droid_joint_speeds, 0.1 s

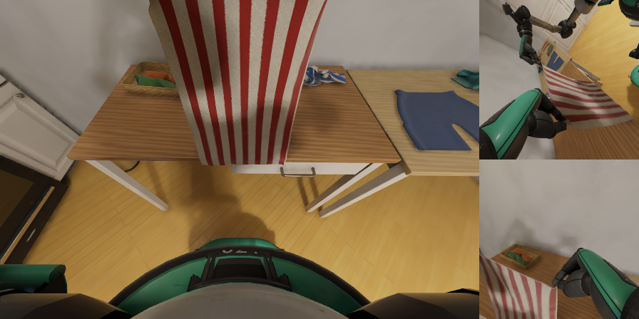R joints 69 47 -17 120 73 -91 60, 470 -146 1255, 15 57 -81, 98 0 18, 0, tips 7 46 122, 18 41 122, 6 45 63, -10 43 56, -22 42 51. L joints 90 40 -38 96 100 -100 -40, 471 136 1242, 31 0 -95, 3 100 1, 0, tips 14 -38 126, 17 -51 126, 7 -45 63, -10 -43 56, -22 -41 51. Torso joints 266. Base. Head 0 52. Camera 117 0 1306, 53 0 -85, 0 -100 0

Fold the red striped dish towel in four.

[-0.07, -0.03, -0.04, -0.12, -0.08, 0.11, -0.13, 1.00, 0.000, 0.000, 0.000, 0.000, 0.000, 0.000, 0.000, 0.000, 0.000, 0.000, 0.000, 0.000, 0.000, 0.000, 0.000, -0.01, -0.08, -0.05, -0.16, -0.10, 0.04, -0.13, 1.00, 0.000, 0.000, 0.000, 0.000, 0.000, 0.000, 0.000, 0.000, 0.000, 0.000, 0.000, 0.000, 0.000, 0.000, 0.000, 0.000, 0.000, 0.000, 0.00, 0.00, 0.00]
